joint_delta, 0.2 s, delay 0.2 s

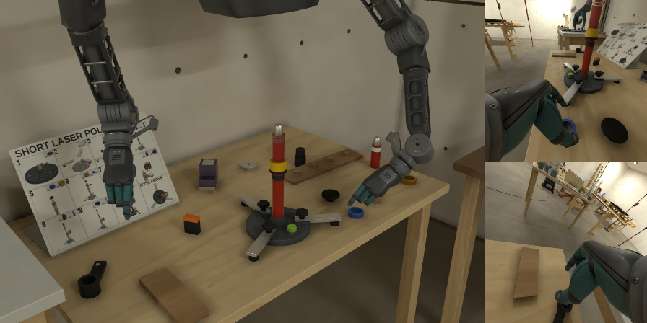R joints -62 108 -38 119 -39 -59 173, 132 -533 213, 0 0 -100, 83 -56 0, 29, tips 15 16 124, 15 77 126, 6 43 74, -10 40 66. L joints 31 30 -87 60 120 -50 -71, 274 110 59, -56 -11 -82, -20 98 0, 39, tips 15 -9 124, 15 -84 125, 6 -44 74, -10 -40 66. Torso joints 553. Base. Camera 1107 -971 805, -71 56 -42, 63 78 -2

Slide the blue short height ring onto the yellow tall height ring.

R500500500500500500500499t500500500i500500500m500500500r500500499 L493489505476501496484500t500500500i500500500m500500500r500500500 B500500500
